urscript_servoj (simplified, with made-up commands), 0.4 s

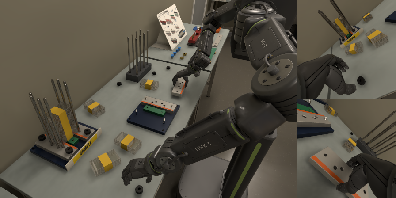R joints 53 39 -116 117 -3 -72 106, 347 -102 28, 0 0 -100, 99 11 0, 45, tips 13 11 105, 18 68 105, 3 69 106, -10 68 102, -23 67 92. L joints 84 107 -134 97 73 -3 12, 278 567 91, 0 0 -100, -99 -15 0, 44, tips 13 -11 104, 18 -67 105, 3 -67 105, -11 -68 102, -23 -70 92. Torso joints 906. Base. Camera 103 882 691, 33 -72 -61, -91 -42 1
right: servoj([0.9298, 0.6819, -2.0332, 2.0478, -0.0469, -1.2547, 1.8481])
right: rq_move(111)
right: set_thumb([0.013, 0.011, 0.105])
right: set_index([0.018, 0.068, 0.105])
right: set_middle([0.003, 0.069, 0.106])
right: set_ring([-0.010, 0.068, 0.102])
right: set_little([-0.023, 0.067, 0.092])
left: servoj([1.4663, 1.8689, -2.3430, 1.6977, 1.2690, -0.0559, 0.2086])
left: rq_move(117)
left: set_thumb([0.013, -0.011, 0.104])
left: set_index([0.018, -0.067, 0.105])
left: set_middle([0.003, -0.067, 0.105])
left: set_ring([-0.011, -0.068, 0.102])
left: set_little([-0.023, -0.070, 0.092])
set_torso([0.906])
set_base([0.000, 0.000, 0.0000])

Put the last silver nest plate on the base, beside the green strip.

right: servoj([0.9762, 0.7119, -2.0200, 2.1245, -0.0033, -1.2750, 1.7998])
right: rq_move(158)
right: set_thumb([0.014, 0.048, 0.094])
right: set_index([0.017, 0.047, 0.101])
right: set_middle([0.003, 0.056, 0.103])
right: set_ring([-0.011, 0.063, 0.102])
left: servoj([1.4649, 1.8689, -2.3427, 1.6975, 1.2696, -0.0546, 0.2082])
left: set_little([-0.023, -0.069, 0.092])
set_base([0.000, 0.000, -0.0004])
